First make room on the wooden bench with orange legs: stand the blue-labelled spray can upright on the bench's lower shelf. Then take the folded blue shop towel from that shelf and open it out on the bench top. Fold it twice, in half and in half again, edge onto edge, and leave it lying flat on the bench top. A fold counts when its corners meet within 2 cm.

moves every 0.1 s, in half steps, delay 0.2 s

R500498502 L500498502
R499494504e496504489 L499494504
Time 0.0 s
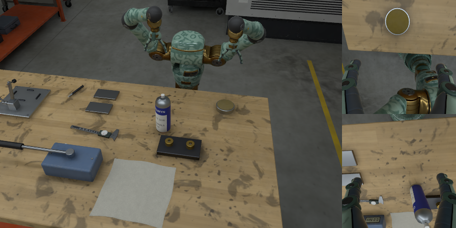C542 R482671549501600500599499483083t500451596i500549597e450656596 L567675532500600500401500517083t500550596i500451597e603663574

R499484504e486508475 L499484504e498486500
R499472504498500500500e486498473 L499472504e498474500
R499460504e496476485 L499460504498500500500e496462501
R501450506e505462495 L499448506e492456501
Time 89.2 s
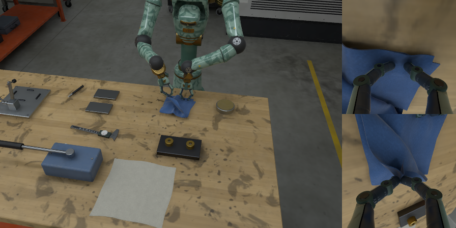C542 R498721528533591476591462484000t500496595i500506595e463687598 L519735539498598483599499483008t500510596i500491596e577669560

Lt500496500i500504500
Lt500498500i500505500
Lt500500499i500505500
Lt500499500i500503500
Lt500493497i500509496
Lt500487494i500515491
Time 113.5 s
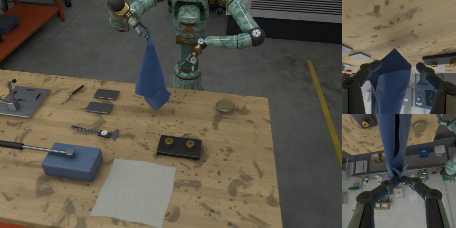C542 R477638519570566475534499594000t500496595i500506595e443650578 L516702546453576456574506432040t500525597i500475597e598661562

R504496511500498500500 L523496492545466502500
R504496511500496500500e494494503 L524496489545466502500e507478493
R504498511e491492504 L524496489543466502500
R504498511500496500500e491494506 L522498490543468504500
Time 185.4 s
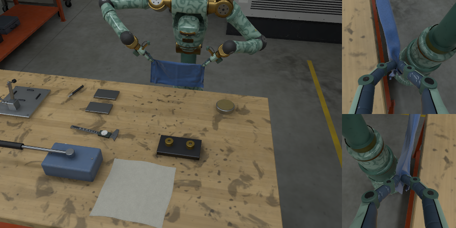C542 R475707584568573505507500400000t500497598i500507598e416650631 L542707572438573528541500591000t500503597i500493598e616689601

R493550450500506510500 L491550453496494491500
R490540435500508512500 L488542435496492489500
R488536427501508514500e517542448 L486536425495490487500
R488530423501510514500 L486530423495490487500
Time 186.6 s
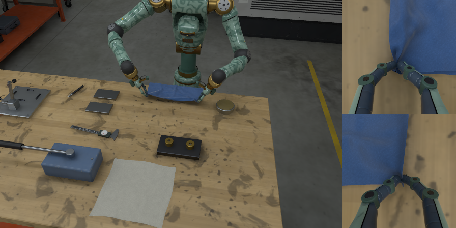C542 R468731542546589496489501401000t500497598i500507598e429674601 L535731530456589512523499597000t500503597i500492598e591696577

R492506449 L490506449497496493500
R496504466500502502500 L494504467497498496500
R499502482500502502500 L497502482
L499500494
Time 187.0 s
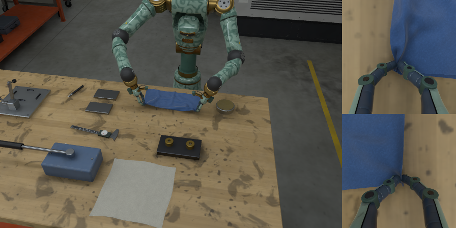C542 R466733527538592493483500401000t500497598i500507598e437676590 L532733516463593507518499598000t500503597i500492598e581692567

hold
hold
R500500502
Rt500507496i500488494 Lt500493496i500511495
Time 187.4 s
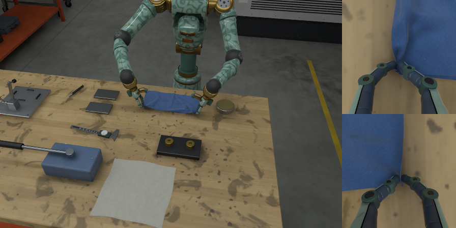C542 R465734524537593493483500402000t500497598i500507598e439676587 L532734513464593506517500598000t500503597i500492598e579691566

Rt500498498i500498497 Lt500502498i500503497
Rt500486499i500510499 Lt500513499i500492499
Rt500482499i500515499 Lt500517499i500487499
Rt500483500i500516500 Lt500515500i500486500
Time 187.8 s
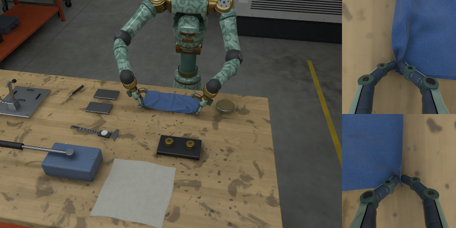C542 R465734524537593493483500402000t500496597i500507598e439676587 L532734513464593506517500598000t500504597i500493597e579691566

Rt500491500i500510500 Lt500508500i500491500
Rt500497500 Lt500502500i500496500
hold
hold
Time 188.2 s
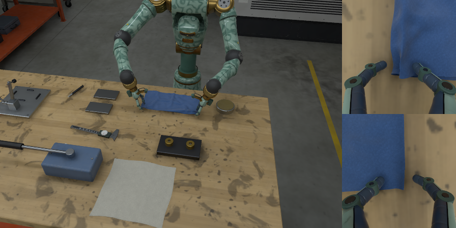C542 R465734524537593493483500402033t500477597i500522597e439676587 L532734513464593506517500598030t500521596i500480596e579691566

hold
R500484502 L502486502
R498470502 L504472501
R496456503 L504456501
R498448502 L504448501500500502500
R498452502e487476498 L504454501
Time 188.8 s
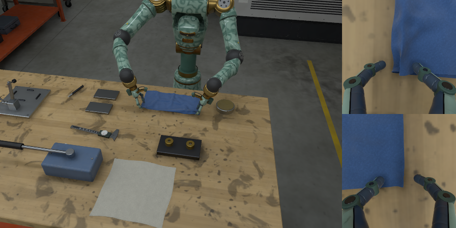C542 R465731524537593493482500402034t500477597i500522597e438675588 L532731513464593506517500599030t500521596i500480596e579690565

R499464504500498500500 L504466501
R498480502 L502480502
hold
R502498502
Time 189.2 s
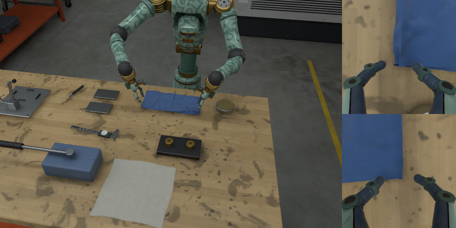C542 R464723524537593493483500402034t500477597i500522597e435671588 L533723513463593507517500599030t500521596i500480596e581688564

hold
R503498504500502500500t500499500i500501500 L503498504
R511498504500510500500 L511492502
R520498507500520500500 L519486503
R534498510500536502500 L531476504
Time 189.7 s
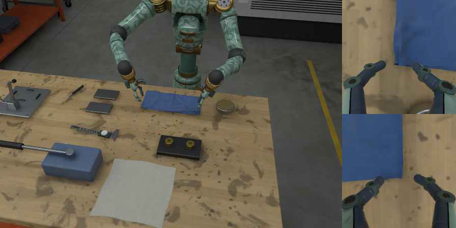C542 R464721524537593494483500401034t500477597i500522597e435670588 L533721513463593507517500599030t500521596i500480596e582688564

R547498512500552502500 L543468504
R556498514500560502500 L552462505
R559498513500564500500 L554462504500498500500
R559500513502566500500 L556464506498496500500
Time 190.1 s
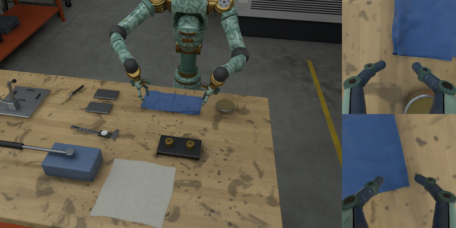C542 R471721526533593485459500409036t500477597i500523597e434672591 L539717513463593507517500599030t500521596i500480596e586687565

R559502513502566500500 L558466507498492502500
R558506516500566500500 L561470509501484504500
R556508516500566500500e531526482 L561476511501478506500
R552514517502566500500 L561478511500476508500
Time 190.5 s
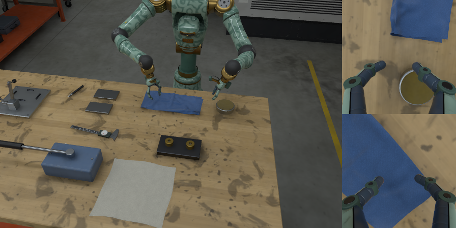C542 R483722528522593472421501438036t500477597i500523597e436675591 L551709514462592504514501599030t500521596i500480596e595685567

R550518517502566500500 L561480511500476508500
R548520517500564500500 L559480511501474508500
R544518516500558502500 L555482512501476506500
R533514514502544502500 L540484509499482504500
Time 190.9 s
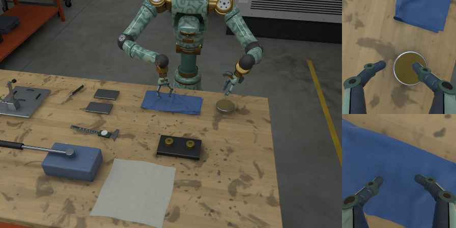C542 R494725531507594466402500482036t500476597i500523597e444682588 L564704516457590498497501600030t500521596i500480596e605684573

R520508510502528500500 L525488505499488504500
R507504505500514500500 L511494504
R501500504
hold
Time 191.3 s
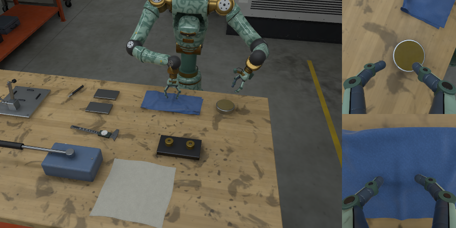C542 R502728534494594467401499515036t500476597i500523597e453688586 L573701517454588492483500598030t500521596i500480596e610682579

hold
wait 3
R496498501 L496500503
hold
hold
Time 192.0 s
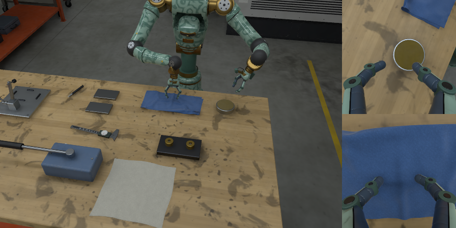C542 R502728534494594467401499517036t500476597i500523597e454689586 L574701517454588491482500598030t500521596i500480596e611682579

hold
R499510504500502498500
R499522504500504498500
R497530505498504498500e513520516
R496530503498504500500
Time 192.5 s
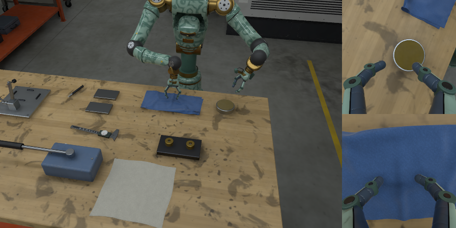C542 R502729534494594467402500517036t500476597i500523597e454689586 L574702517454588491482500598030t500521596i500480596e611682579

R498522502
R498514502
hold
hold
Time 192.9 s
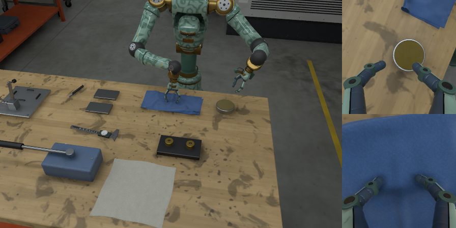C542 R501735534493594466402500520036t500476597i500523597e456692589 L574702517454588491482500598030t500521596i500480596e611682579

hold
Rt500505500i500495500
hold
Rt500505500
Rt500506500i500495500
Rt500506500i500495500
